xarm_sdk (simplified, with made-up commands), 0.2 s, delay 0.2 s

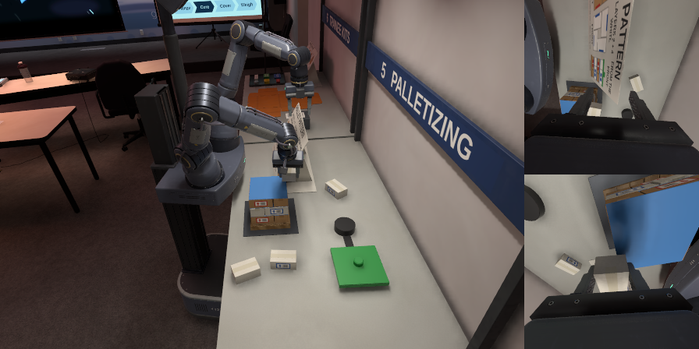R 410 -148 201, -2 35 -94, -100 -4 0, 54. L 435 75 362, 0 0 -100, 98 18 0, 66. Base. Camera 530 -1178 919, -18 80 -57, 98 17 -7
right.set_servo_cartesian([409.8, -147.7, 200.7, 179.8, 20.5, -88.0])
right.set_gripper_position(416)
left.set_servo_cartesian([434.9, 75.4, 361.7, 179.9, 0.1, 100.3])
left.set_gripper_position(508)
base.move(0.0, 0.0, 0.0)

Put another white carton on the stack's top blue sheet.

right.set_servo_cartesian([373.4, -170.0, 214.6, 180.0, 22.2, -80.0])
right.set_gripper_position(339)
left.set_servo_cartesian([434.9, 75.2, 361.8, 179.8, 0.1, 100.3])
base.move(0.0, 0.1, 0.0)
